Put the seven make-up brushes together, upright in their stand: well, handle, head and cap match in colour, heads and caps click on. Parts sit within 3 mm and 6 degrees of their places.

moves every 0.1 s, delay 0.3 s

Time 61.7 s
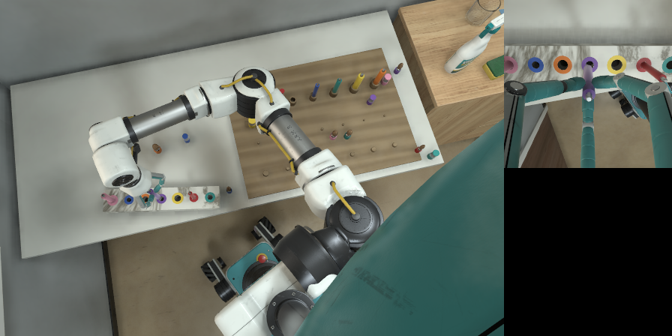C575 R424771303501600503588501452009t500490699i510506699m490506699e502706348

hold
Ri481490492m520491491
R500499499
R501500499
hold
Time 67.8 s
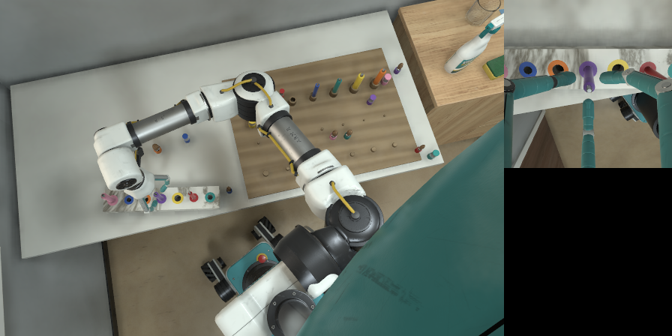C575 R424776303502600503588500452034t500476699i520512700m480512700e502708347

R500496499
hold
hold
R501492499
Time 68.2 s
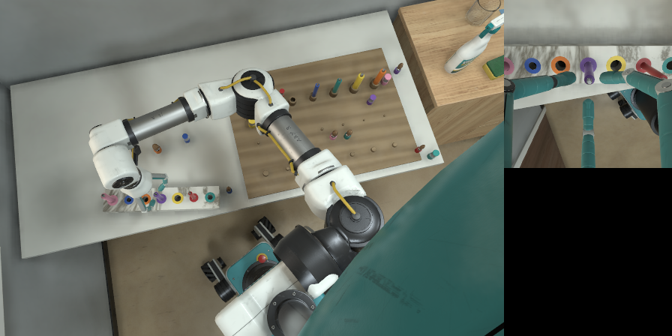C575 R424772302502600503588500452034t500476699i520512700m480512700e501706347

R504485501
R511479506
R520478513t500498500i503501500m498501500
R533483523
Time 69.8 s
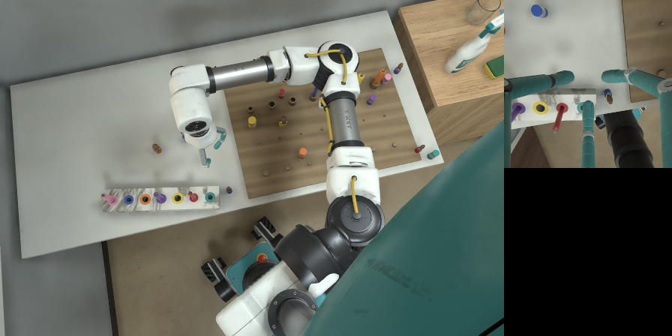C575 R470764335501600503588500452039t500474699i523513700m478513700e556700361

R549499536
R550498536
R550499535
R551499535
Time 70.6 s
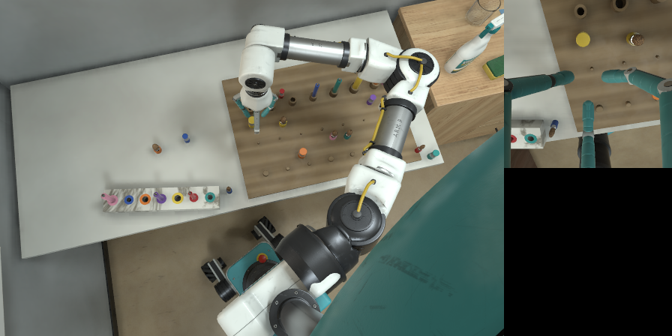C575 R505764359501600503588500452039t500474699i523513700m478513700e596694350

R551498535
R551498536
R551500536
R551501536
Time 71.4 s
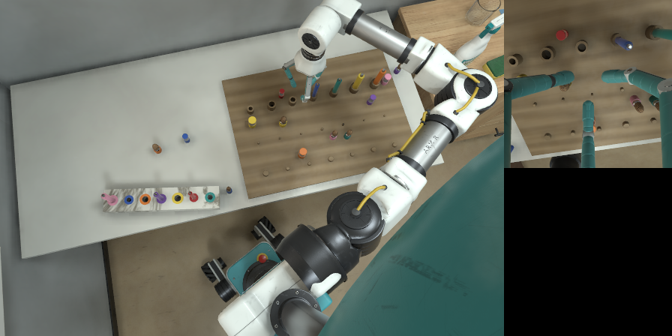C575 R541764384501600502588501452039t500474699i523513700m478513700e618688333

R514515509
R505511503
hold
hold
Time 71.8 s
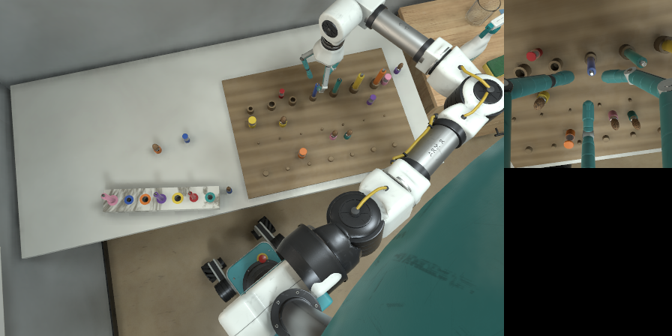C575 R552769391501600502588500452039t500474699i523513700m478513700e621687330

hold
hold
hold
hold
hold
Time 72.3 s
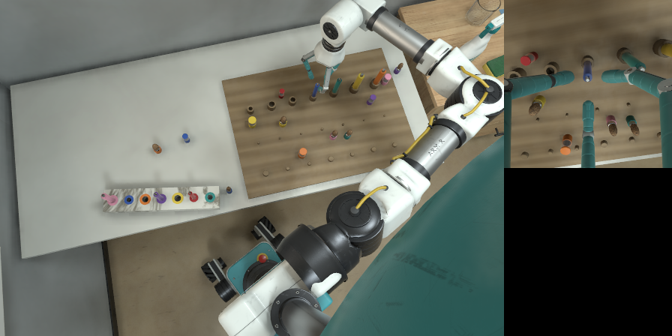C575 R552771391501600503588500452039t500474699i523513700m478513700e621687330

hold
R499501499
R499505499
R499510499
R500514499
R500516499
R499517499
R499517499
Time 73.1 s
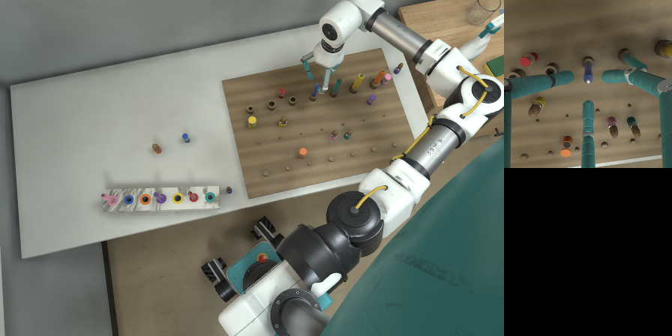C575 R552773391501600503588500452039t500474699i523513700m478513700e620688331

R499517499t500503500i497499500m503498500
R500514499t500505500i495498500m505497500
R500511499i495497500m505497500
R500506498t500501500i499499500m501499500
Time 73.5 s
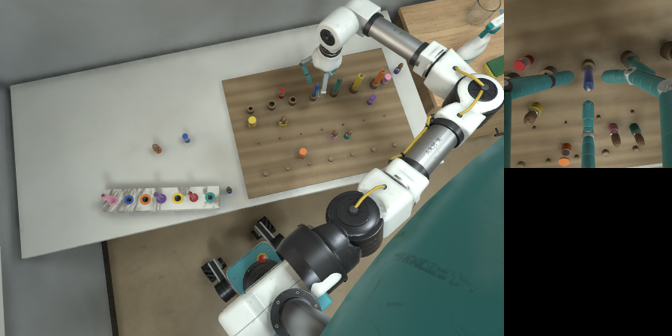C575 R552780392501600503588500452039t500474699i523513700m478513700e620689332

Rt500508498i490494497m510494497
Rt500502500i499499500m501499500
Rt500505499i493496498m507496498
Rt500498501i504502501m496502501
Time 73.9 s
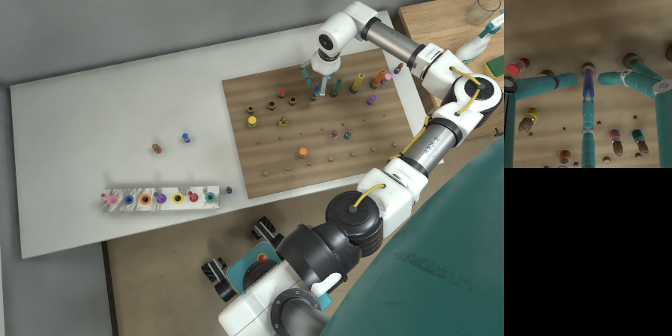C575 R552784392501600503588500452029t500478699i518510700m482510700e619689332

Ri503502501
hold
hold
Rt500502500i498499500m502499500
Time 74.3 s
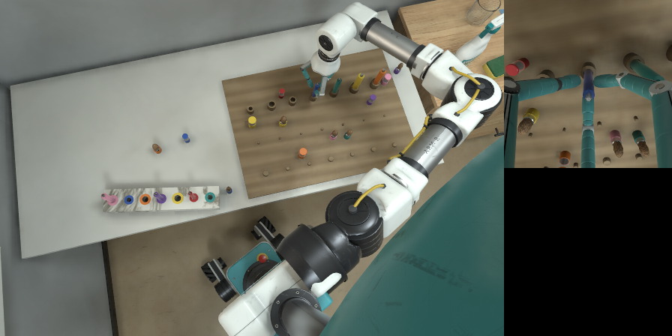C575 R552784392501600503588500452020t500483699i514508698m487508699e619689332

Rt500504500i496498500m504498500
Rt500504500
Rt500504500i496498500m504498500
Rt500504500i496497500m504498500
Rt500501500i500499500m499500500
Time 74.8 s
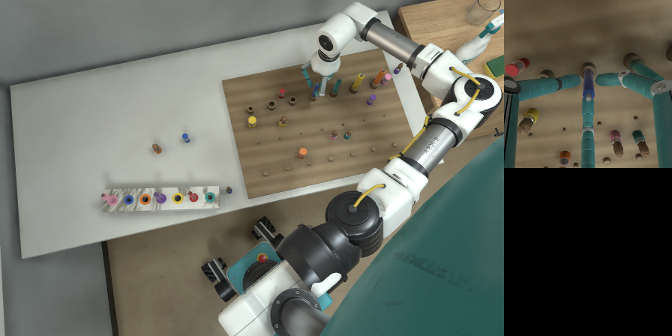C575 R552784392501600503588500452019t500484699i514508699m487508699e619689332

Rt500508497i489494496m510494496
Rt500518493i477487489m522487490
Rt500523490i470483485m530483485
Rt500523490i470483484m530483484
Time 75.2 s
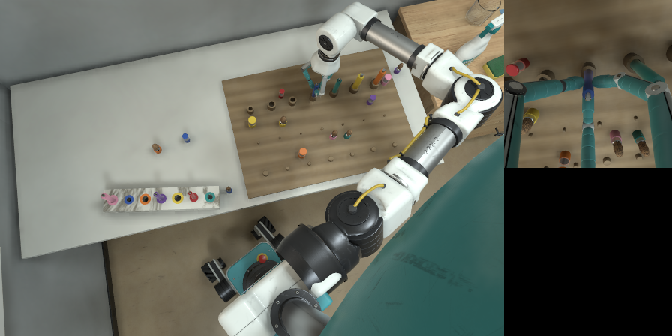C575 R552784392501600503588500452013t500488699i511506700m489506699e619689332

hold
Rt500522491i469482483m531482484
Rt500523490i467481482m533481482
Rt500524490i466480482
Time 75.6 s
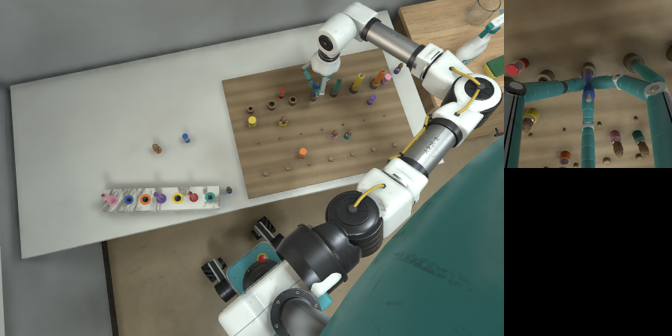C575 R552784392501600503588500452007t500491697i509505699m491505698e619689332

Rt500525489i466480481m534480481
Ri465480480m535480481
hold
R499496499
R499494499
R500492499
R500490498
R500488498
R500486498
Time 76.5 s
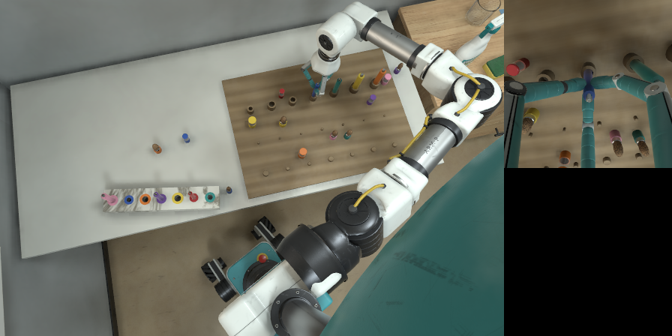C575 R552783392501600503588500452007t500491697i509505698m491505698e619689332

R500485498
R499483498
R499481498
R499477498
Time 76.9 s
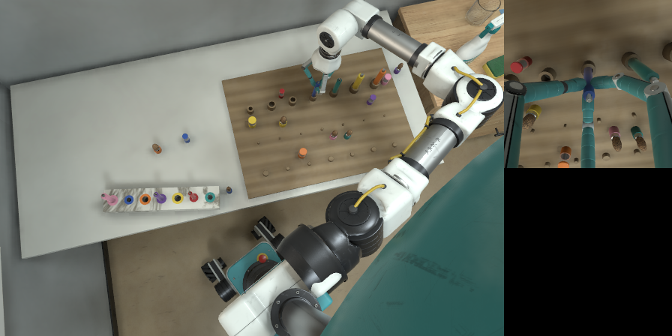C575 R552779392501600503588500452007t500491697i509505698m491505698e620689331

R495471497
R488466493
R473469487
R459476480
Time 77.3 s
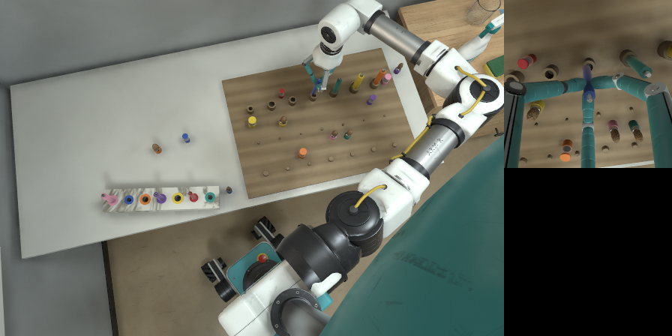C575 R552773392501600503588501452007t500491697i509505698m491505698e621688331

R448486474
R444493472e475507523
R443496471i464480480m536481480
R443497471
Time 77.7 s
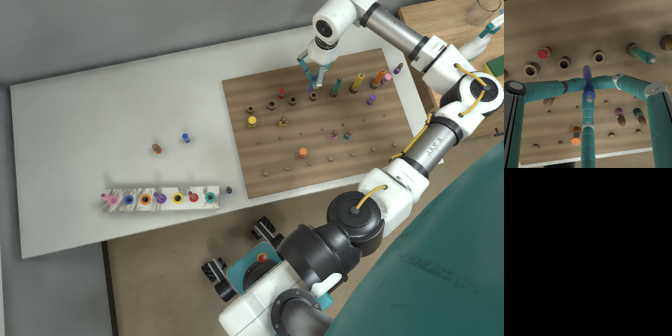C575 R542764388501600503588501452007t500491697i509505698m491505698e616689335

R443498471
R442498472
R442498472
R441499472e456507523
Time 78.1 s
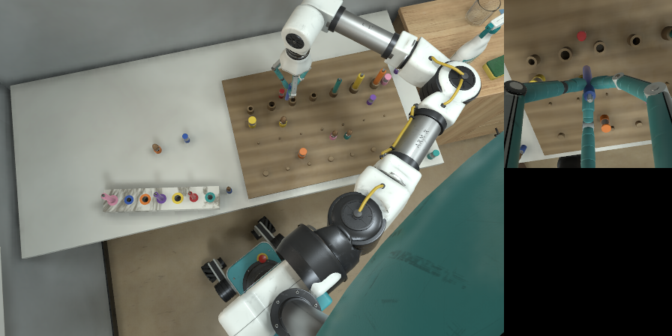C575 R522763379501600503588500452007t500491697i509505699m491505698e605692344

R441499472
R440498472
R440497472500500501500
R440498471
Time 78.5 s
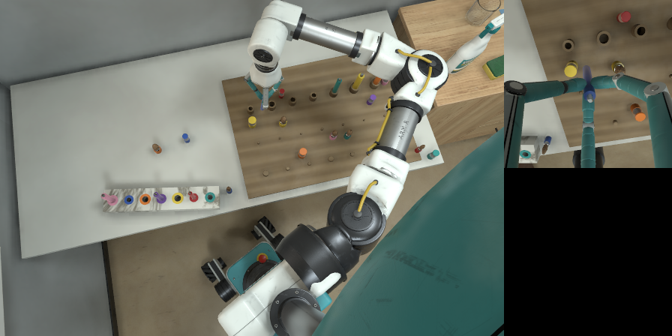C575 R502763370501600503588500452007t500491697i509505699m491506698e589695353

R441500471
R442500470t500524490i463481479
R443500470
R443500470
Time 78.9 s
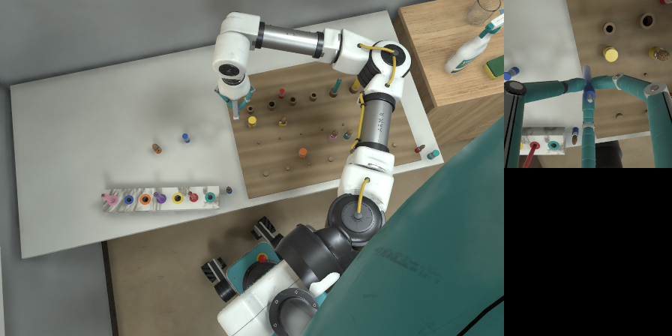C575 R481762361501600503588501452007t500491697i509505699m491506698e570697360

R443499470
R442499470
R442499469
R443499468
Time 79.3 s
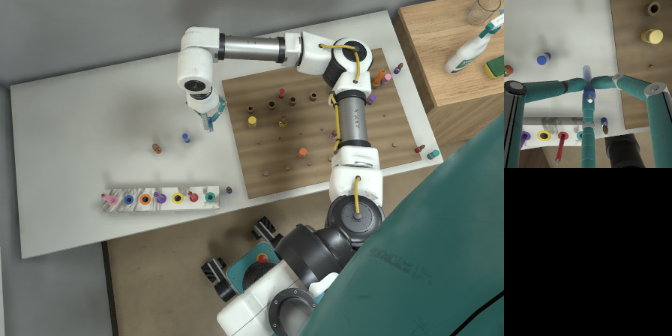C575 R461763352501600503588500452007t500491697i509505698m491506698e549699361

R444499469
R445499471
R444499471
R444499470
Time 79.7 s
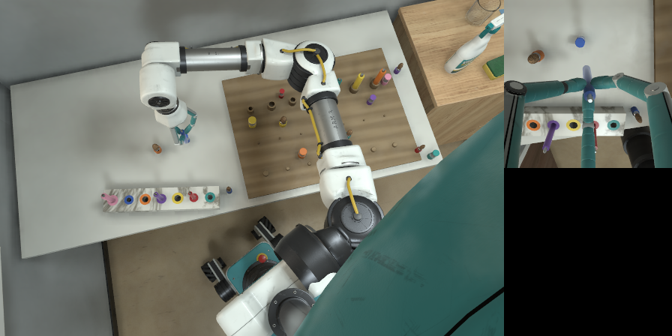C575 R441763343501600503588500452006t500491697i509505698m491506698e527700359

R444499467
R446500465
R451501460
R458502455t500523491m536480479
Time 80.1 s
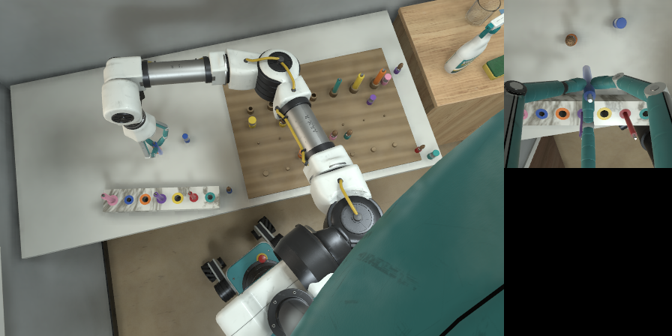C575 R422763334501600503588500452006t500492697i509505698m491505698e508699352

R468502447
R478503443
R486508447
R491514457
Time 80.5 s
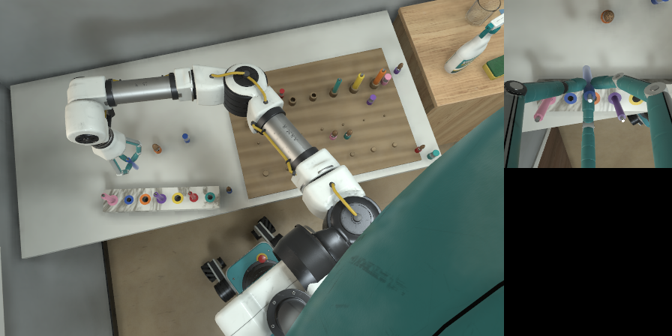C575 R405764320501600503588500452006t500491697i509505698m491505698e491698342

R494518472
R496518485t500522491i464482480m536481480
R498513494
hold
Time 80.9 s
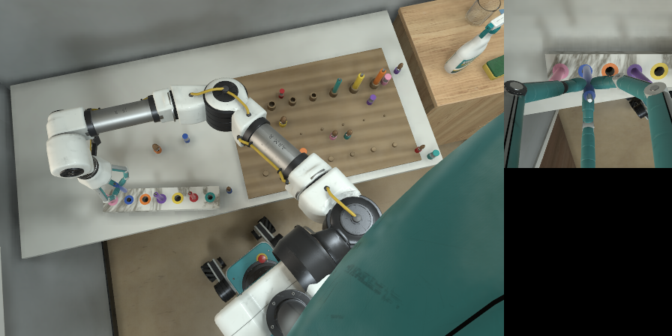C575 R399767304501600503588501452006t500491697i509505698m491505698e484701336

hold
hold
hold
hold
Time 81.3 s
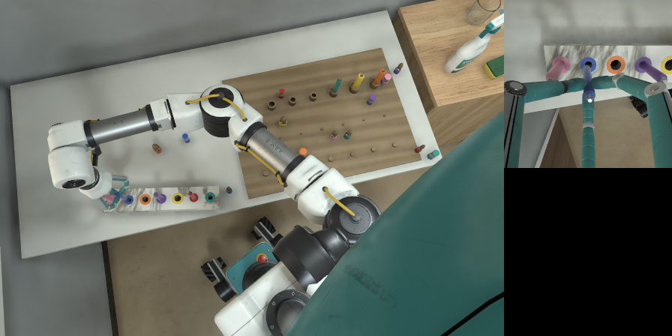C575 R398771302500600503588501452007t500491697i509505698m491505698e484703335

hold
hold
R501500498
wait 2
R500499499
hold
R500499499500500499500
R499500499500500498500
R498502500500500497500
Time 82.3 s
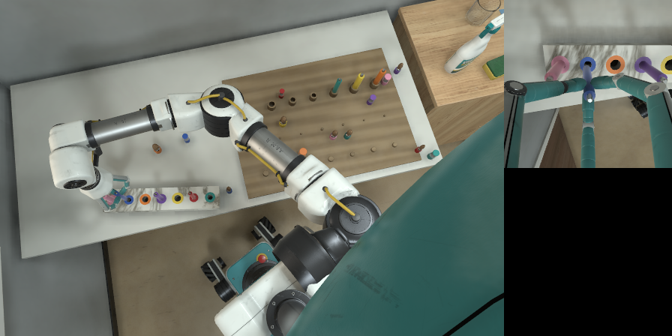C575 R399772302500600503588501452007t500491697i509505698m491505698e484703335

R497505500499500496500i463481479
R497506500499500496500
R498508499
R499508499
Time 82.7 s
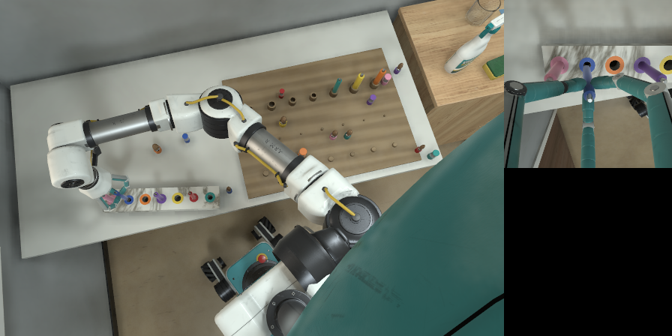C575 R398772302503600502588498452006t500491697i509505698m491505698e482703334

R500507499
R500505499
Rt500522492m537482479
hold
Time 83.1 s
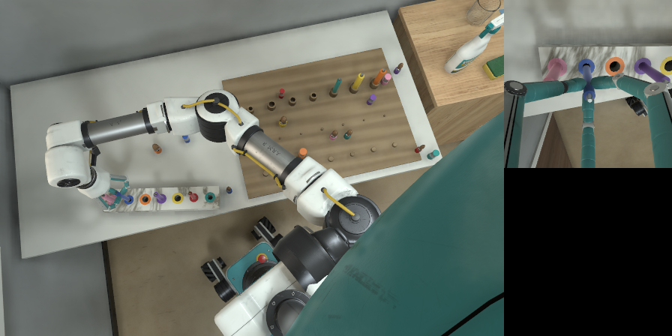C575 R398776302506600501588496452006t500491697i509505698m491505698e481704332

hold
Rt500521492i464482480m536482480
Rt500520492i465483481m535482481
Rt500519493i466484482m533483482
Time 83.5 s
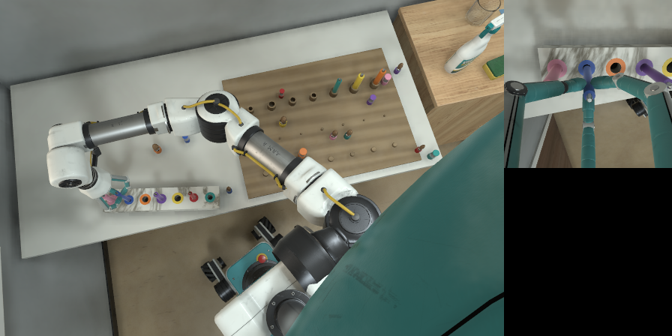C575 R398776302506600501588496452007t500491698i509505698m492506698e482704332

Rt500518493i467484482
R500500498m533484483
R500501498i467484483
R500502498
R500503499
R500503499
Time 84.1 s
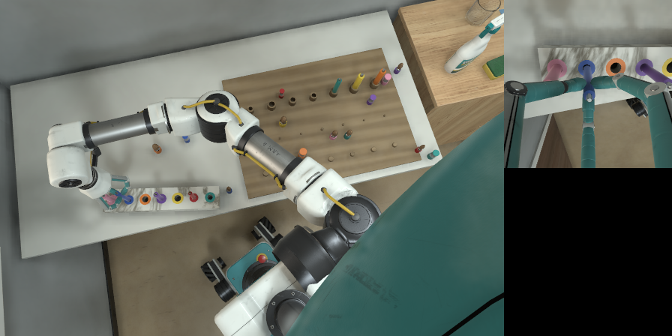C575 R398776302506600501588496452007t500491698i509505698m492506698e482705332

R500504499
R500504499
R500506499
R500507499
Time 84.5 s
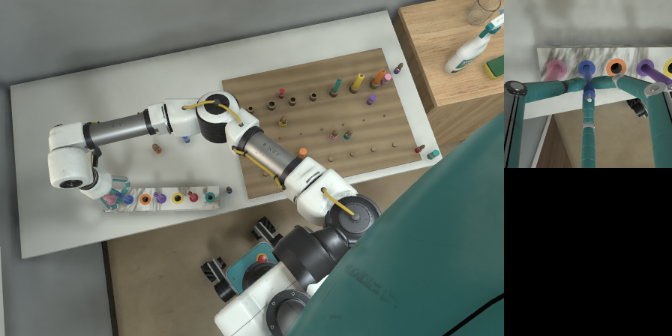C575 R398778302506600501588496452007t500491698i509505699m492506698e482705332

R500508499
R500507499
R500507499
R500506498
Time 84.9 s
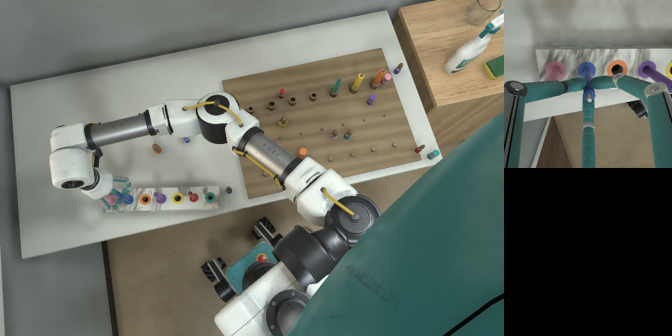C575 R398780302506600501588496452007t500491698i509505699m492506698e482706332

R500505498
hold
R499501499
hold
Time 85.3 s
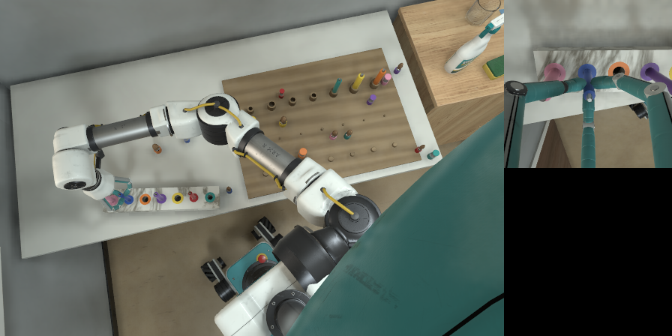C575 R398783302506600501588496452007t500491698i509505699m492506698e482708332

hold
hold
Rt500513496i475488488m525487488
Rt500504499i491496497m509496497
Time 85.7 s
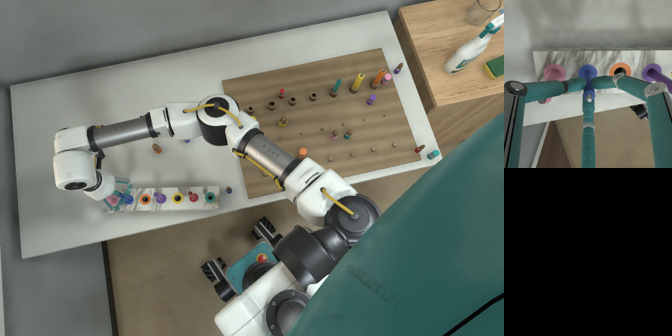C575 R398783302506600501588496452007t500491698i509505699m492506698e482708331

Rt500499500i501500500m499500500
Ri501501500m499501500
Rt500499500i501501500m499501500
Rt500498500i501501500m499501500
Rt500494500i505503500m495503500
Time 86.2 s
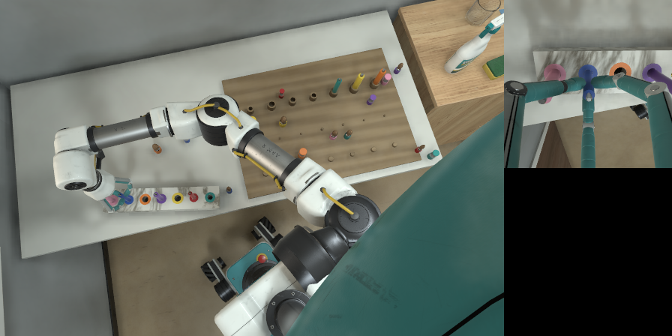C575 R398783302506600501588496452010t500489698i511506699m490506699e482708331

Rt500490500i508505500m492504500
Rt500491501i507504500
hold
Rm498501501
